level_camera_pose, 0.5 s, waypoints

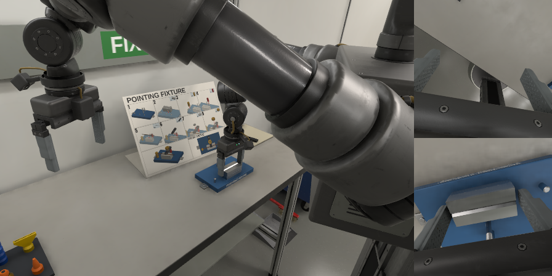R 107 530 807, 0 100 0, -73 0 -69, 91. L -247 273 461, 0 100 0, 38 0 93, 110. Base. Camera 575, 2 46 89, 100 -4 0
R527633452500600500427500431091 L438568365500600500538500593110 B500500500

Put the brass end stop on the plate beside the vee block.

R531617457500600500422500437091
